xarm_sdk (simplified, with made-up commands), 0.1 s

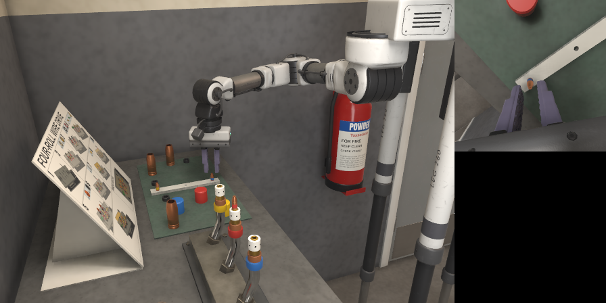R 637 -87 48, 0 0 -100, 100 -5 0, 20. Base. Camera 534 868 494, 5 -92 -38, -100 -5 -3
arm.set_servo_cartesian([637.5, -86.7, 48.5, 179.8, 0.0, 87.0])
arm.set_gripper_position(157)
base.move(0.0, 0.0, 0.0)

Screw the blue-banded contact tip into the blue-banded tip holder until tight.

arm.set_servo_cartesian([637.5, -86.1, 34.1, 180.4, 0.3, 87.0])
